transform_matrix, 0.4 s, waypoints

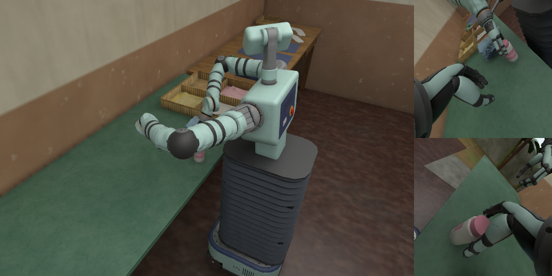R 311 97 105, 0 0 -100, 25 97 0, 81, tips 12 -10 103, 18 89 104, 3 89 105. L 382 303 198, 0 0 -100, -30 95 0, 25, tips 13 -21 104, 17 -58 105, 4 -58 105. Base. Camera -263 1121 1016, 37 -71 -60, -88 -47 2
right matrix: -0.967 0.255 -0.002 0.311 0.255 0.967 -0.002 0.097 0.001 -0.002 -1.000 0.105; gripper: 0.081; thumb: 0.012 -0.010 0.103; index: 0.018 0.089 0.104; middle: 0.003 0.089 0.105
left matrix: -0.953 -0.302 -0.001 0.382 -0.302 0.953 0.003 0.303 0.000 0.003 -1.000 0.198; gripper: 0.025; thumb: 0.013 -0.021 0.104; index: 0.017 -0.058 0.105; middle: 0.004 -0.058 0.105
base: 0.000 0.000 0.000

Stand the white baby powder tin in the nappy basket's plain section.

right matrix: -0.968 0.252 0.000 0.309 0.252 0.968 -0.002 0.098 0.000 -0.002 -1.000 0.079; thumb: 0.012 -0.011 0.104; middle: 0.003 0.090 0.105
left thumb: 0.012 -0.020 0.104; index: 0.018 -0.059 0.105
